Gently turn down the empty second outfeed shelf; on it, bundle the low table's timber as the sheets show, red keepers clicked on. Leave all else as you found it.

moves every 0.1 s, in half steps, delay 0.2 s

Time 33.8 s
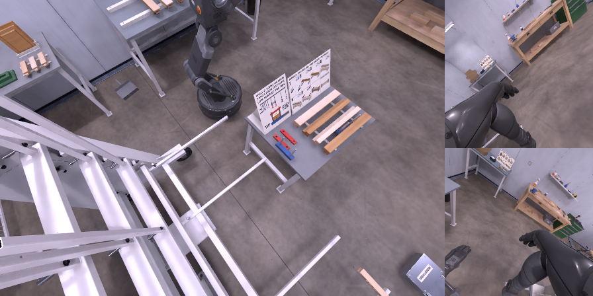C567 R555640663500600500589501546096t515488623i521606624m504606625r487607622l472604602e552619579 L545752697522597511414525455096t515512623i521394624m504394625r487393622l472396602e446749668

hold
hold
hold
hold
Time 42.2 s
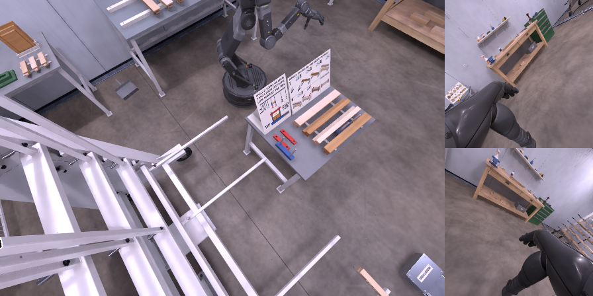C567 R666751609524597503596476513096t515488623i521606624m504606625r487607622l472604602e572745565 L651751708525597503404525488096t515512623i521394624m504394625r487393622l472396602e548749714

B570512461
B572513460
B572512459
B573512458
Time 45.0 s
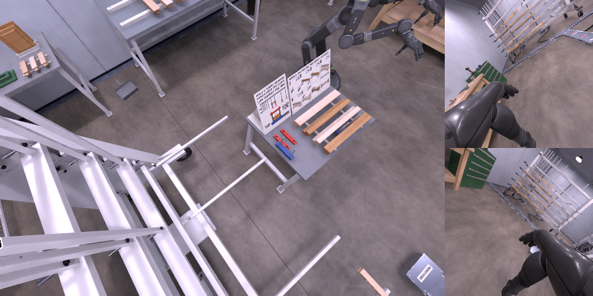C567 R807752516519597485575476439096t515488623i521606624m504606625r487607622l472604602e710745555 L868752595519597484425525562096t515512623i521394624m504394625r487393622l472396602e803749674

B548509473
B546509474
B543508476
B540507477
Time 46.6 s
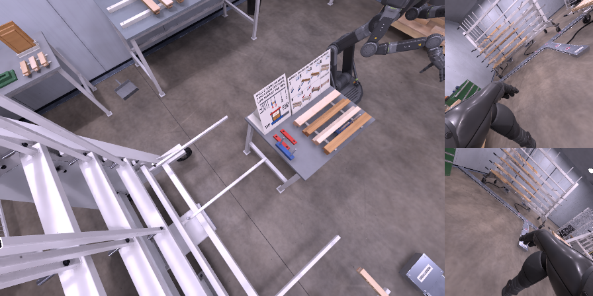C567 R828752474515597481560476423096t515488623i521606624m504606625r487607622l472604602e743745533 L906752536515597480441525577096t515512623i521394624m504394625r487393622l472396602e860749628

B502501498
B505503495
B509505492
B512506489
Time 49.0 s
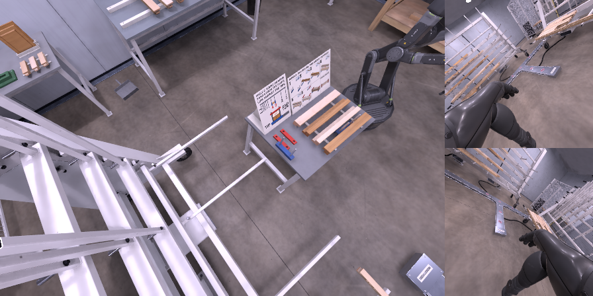C567 R832751423504597476517475405096t515488623i521606624m504606625r487607622l472604602e785745515 L930751442504597475484525596096t515512623i521394624m504394625r487393622l472396602e933749544

B565531439
B566532439
B568533437
B569533436
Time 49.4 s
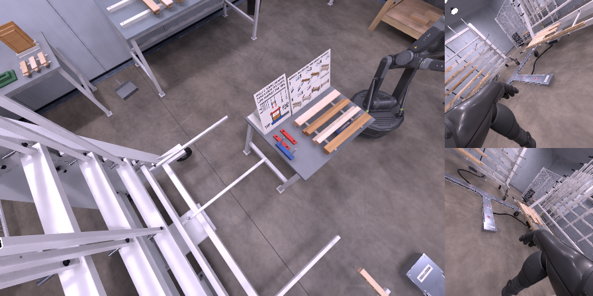C567 R828751405500597475500475403096t515488623i521606624m504606625r487607622l472604602e797745504 L928751407500597475501525597096t515512623i521394624m504394625r487393622l472396602e948749507

B570533435
B570533435
B572534433
B571534434
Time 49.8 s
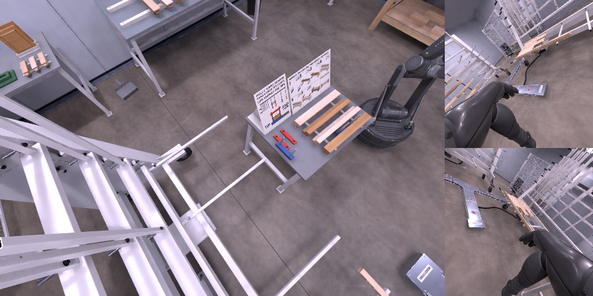C567 R819751385495597476480475405096t515488623i521606624m504606625r487607622l472604602e810745486 L917751366494597476521525595096t515512623i521394624m504394625r487393622l472396602e958749454

B572534433
B571533435
B572534434
B572534434
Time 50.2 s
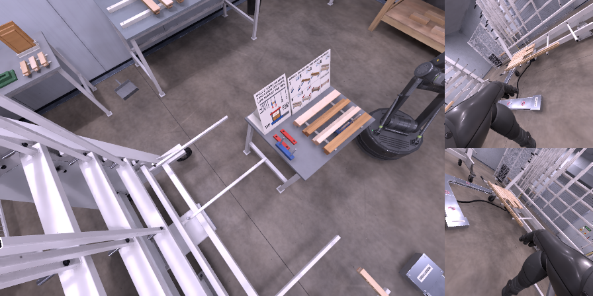C567 R808751370491597477464476410096t515488623i521606624m504606625r487607622l472604602e816745474 L901752335490597477537525590096t515512623i521394624m504394625r487393622l472396602e957749421

B572534433
B570533435
B569533436
B569533436
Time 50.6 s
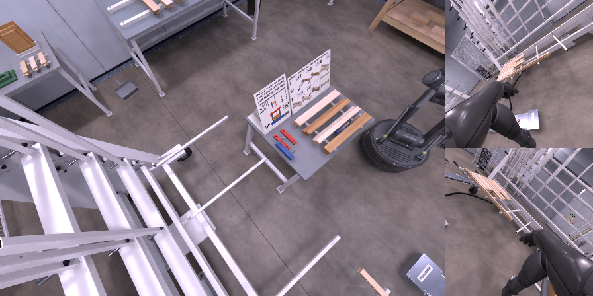C567 R793751356487597479447476419096t515488623i521606624m504606625r487607622l472604602e821745456 L878751303486597479553525581096t515512623i521394624m504394625r487393622l472396602e949749376

B567532437
B567531438
B566531439
B563530442
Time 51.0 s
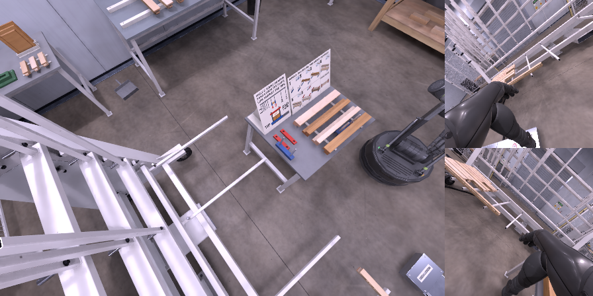C567 R777751345483597482433476430096t515488623i521606624m504606625r487607622l472604602e822745438 L850752277483597482567525570096t515512623i521394624m504394625r487393622l472396602e934749336

B562530442
B561530444
B559529445
B557528447
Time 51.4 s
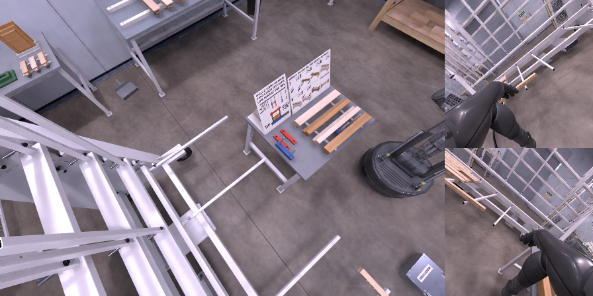C567 R759751338480597486422476443096t515488623i521606624m504606625r487607622l472604602e820745422 L819752259480597486579525557096t515512623i521394624m504394625r487393622l472396602e912749302

B554526449
B552526451
B550525453
B547524456
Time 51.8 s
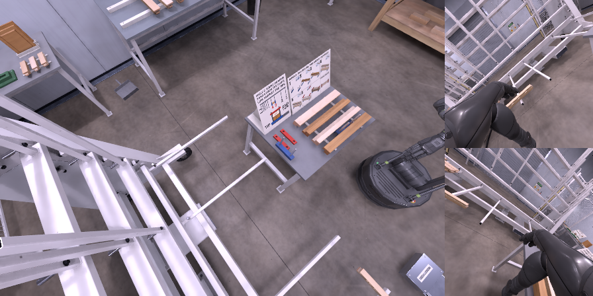C567 R743751334478597489414476456096t515488623i521606624m504606625r487607622l472604602e816745408 L790752246478597489586525544096t515512623i521394624m504394625r487393622l472396602e889749275

B546522458
B542521461
B539520463
B536519465
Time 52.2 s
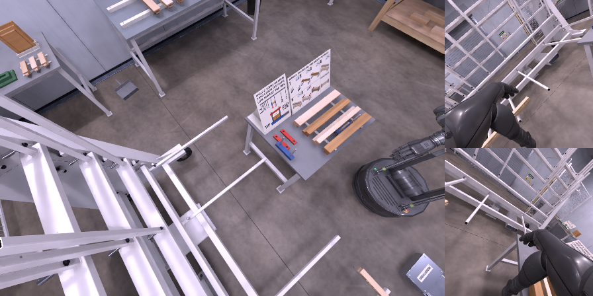C567 R729751333477597492409476467096t515488623i521606624m504606625r487607622l472604602e811745396 L764752240477597492591525532096t515512623i521394624m504394625r487393622l472396602e866749255

B534517468
B531516471
B528514474
B525513476
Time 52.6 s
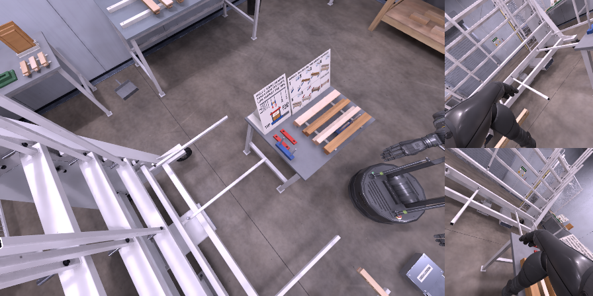C567 R718751334476597494406476477096t515488623i521606624m504606625r487607622l472604602e807745388 L743751238476597494594525522096t515512623i521394624m504394625r487393622l472396602e846749242

B522511480
B519510483
B515508486
B511506488
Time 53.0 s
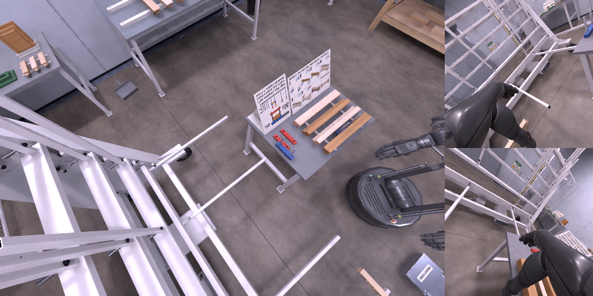C567 R710752335476597496404476484096t515488623i521606624m504606625r487607622l472604602e802745382 L728752237476597496596525515096t515512623i521394624m504394625r487393622l472396602e829749233

B508505492
B505503495
hold
hold
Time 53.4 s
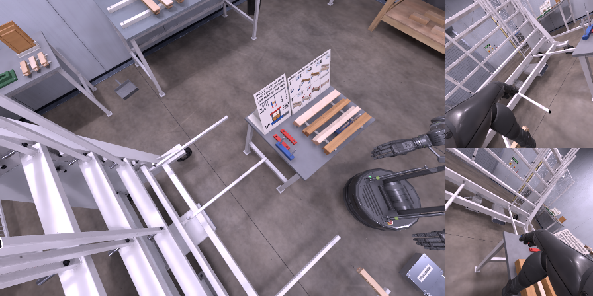C567 R707752336476597497404476487096t515488623i521606624m504606625r487607622l472604602e801745380 L722752237476597497596525512096t515512623i521394624m504394625r487393622l472396602e825749230

hold
B501502498
B502507494
B504514489
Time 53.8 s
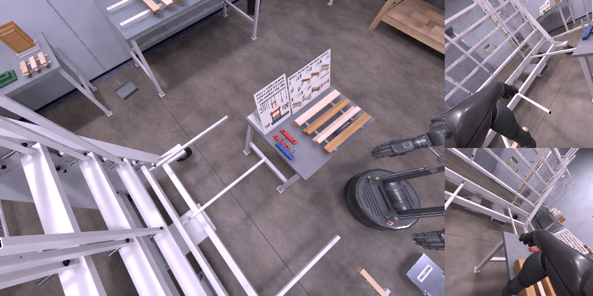C567 R707751336476597497404476487096t515488623i521606624m504606625r487607622l472604602e801745379 L722751237475597497596525512096t515512623i521394624m504394625r487393622l472396602e824749230

B506521483
B509529476
B512536470
B514543464
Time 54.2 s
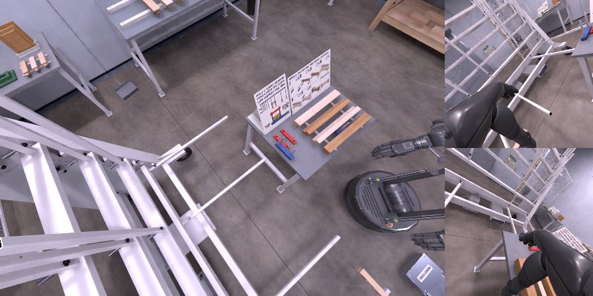C567 R707752335476597497404476490096t515488623i521606624m504606625r487607622l472604602e802745375 L719751236475597497596525509096t515512623i521394624m504394625r487393622l472396602e821749225

B516547460
B518553456
B520558452
B521561448
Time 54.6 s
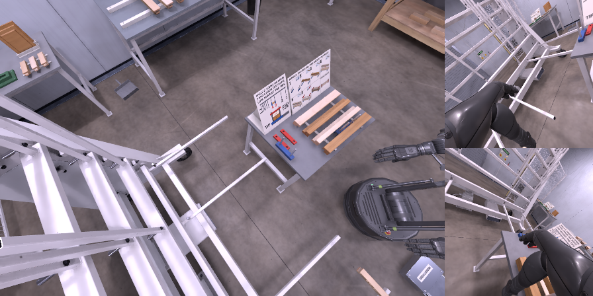C567 R707751329475597500403475500096t515488623i521606624m504606625r487607622l472604602e806745360 L709751229475597500597525499096t515512623i521394624m504394625r487393622l472396602e810749208

B522564446
B523567444
B524567443
B524568442
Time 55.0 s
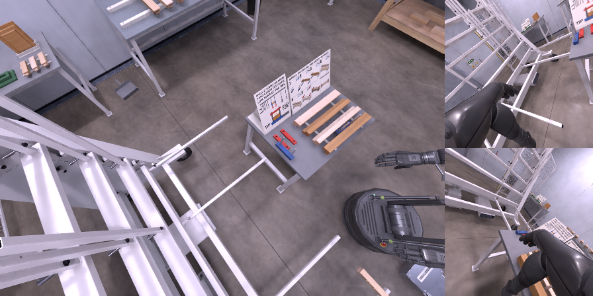C567 R707751319476597504404475516096t515488623i521606624m504606625r487607622l472604602e809745330 L692751221475597504595525483096t515512623i521394624m504394625r487393622l472396602e784749181

B524568442
B523567444
B523566445
B522563447
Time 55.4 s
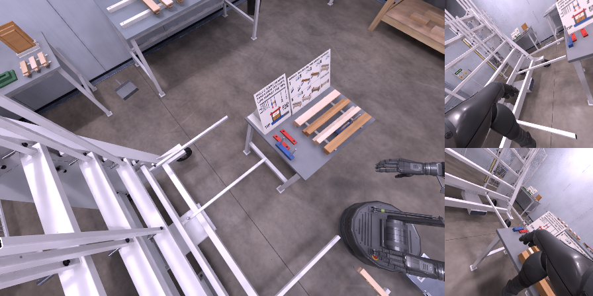C567 R704751311477597508408475530096t515488623i521606624m504606625r487607622l472604602e808745310 L675751216476597508592525469096t515512623i521394624m504394625r487393622l472396602e764749165

B521559450
B519555454
B517550458
B515545462
